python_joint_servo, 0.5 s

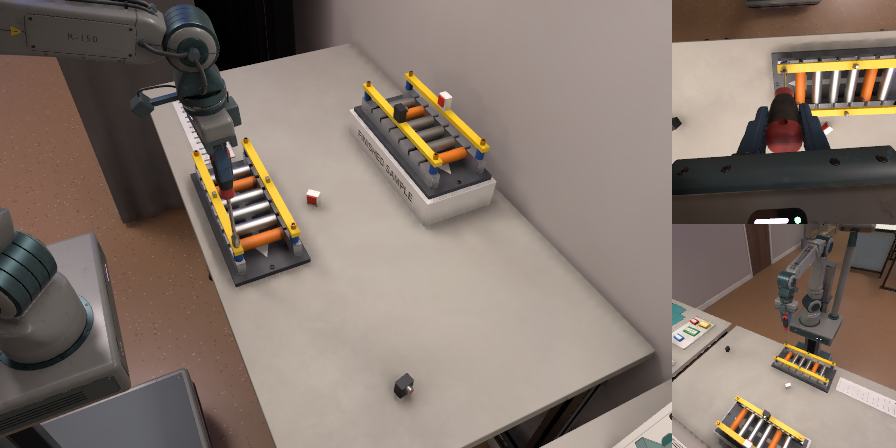R joints 40 -6 36 111 4 72 172, 422 -8 279, 4 0 -100, -4 100 0, 31. Torso joints 478. Base. Camera 313 -698 843, 29 63 -72, 91 -41 1
arm.servo_j([0.698, -0.109, 0.620, 1.930, 0.072, 1.256, 2.997])
arm.gripper.move(0.031)
torso.move(0.478)
base.move(0.000, 0.000, 0.000)

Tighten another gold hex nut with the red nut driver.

arm.servo_j([1.194, -0.179, 1.039, 1.926, 0.166, 1.275, 3.003])
arm.gripper.move(0.022)
torso.move(0.479)
